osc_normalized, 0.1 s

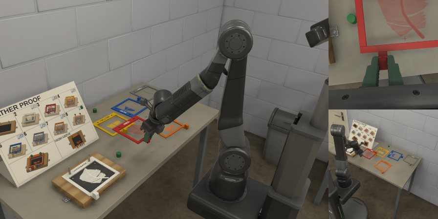R 425 57 114, 33 -3 -94, -6 -100 1, 13. Base. Camera -179 876 863, 47 -72 -51, -82 -57 6

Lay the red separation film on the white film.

[-0.008, 0.152, -0.002, 0.007, -0.006, 0.023, 1.00, 0.000, 0.000, 0.000]
